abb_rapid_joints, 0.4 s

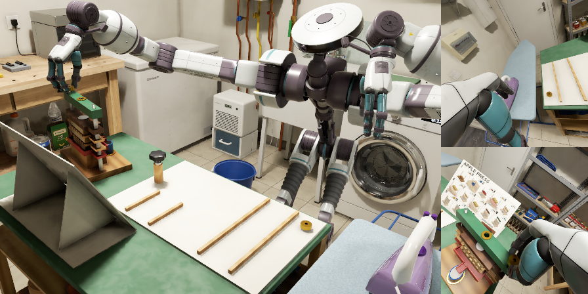R joints 141 80 -74 79 86 -84 1, 707 -702 267, -1 0 -100, 100 -3 -1, 22, tips 21 37 153, 34 80 154, 9 79 154. L joints 151 65 -70 136 91 -112 86, 514 251 286, 0 0 -100, -94 -34 0, 119, tips 21 14 152, 30 -130 154, 6 -130 154. Torso joints 282. Camera 1583 394 684, -78 -44 -44, -50 87 3
T_ROB_R: MoveAbsJ [140.7,79.8,-74.0,79.1,86.3,-83.8,0.8], vmax, fine, tool0;
T_ROB_R: g_MoveTo 21.8;
T_ROB_R: Set_thumb [20.5,37.3,152.6];
T_ROB_R: Set_index [33.8,79.5,154.4];
T_ROB_R: Set_middle [9.0,79.5,154.0];
T_ROB_L: MoveAbsJ [151.1,65.0,-69.9,136.3,90.9,-111.7,86.1], vmax, fine, tool0;
T_ROB_L: g_MoveTo 119.0;
T_ROB_L: Set_thumb [21.4,13.6,151.9];
T_ROB_L: Set_index [29.9,-129.6,153.6];
T_ROB_L: Set_middle [5.8,-130.1,154.5];
Set_torso [281.8];

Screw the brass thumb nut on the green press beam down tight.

T_ROB_R: MoveAbsJ [143.1,77.4,-78.0,87.8,61.7,-96.6,49.1], vmax, fine, tool0;
T_ROB_R: g_MoveTo 7.2;
T_ROB_R: Set_thumb [22.8,46.0,150.3];
T_ROB_R: Set_index [32.9,73.8,153.0];
T_ROB_R: Set_middle [8.9,74.5,152.7];
T_ROB_L: MoveAbsJ [151.2,65.0,-69.9,136.2,90.9,-111.7,86.0], vmax, fine, tool0;
